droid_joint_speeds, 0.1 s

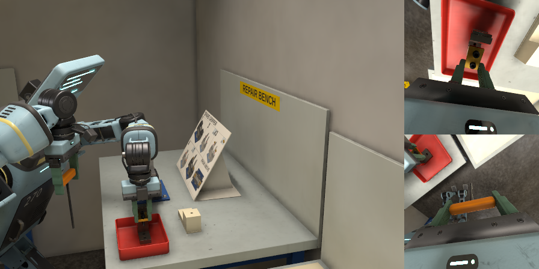R joints 154 58 -83 113 -57 114 -122, 380 -283 1143, 0 1 -100, 10 -100 -1, 89. L joints 132 -5 -95 70 -77 89 9, 509 -93 954, 0 0 -100, 90 43 0, 30. Torso joints 363. Base. Camera 910 -1185 1546, -18 94 -28, 98 18 -2

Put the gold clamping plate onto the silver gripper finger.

[0.00, -0.01, 0.00, 0.00, 0.00, 0.00, 0.00, 0.28, 0.32, -0.05, 0.24, -0.22, 0.21, 0.35, -0.09, 1.00, 0.000, 0.000, 0.000, 0.00]
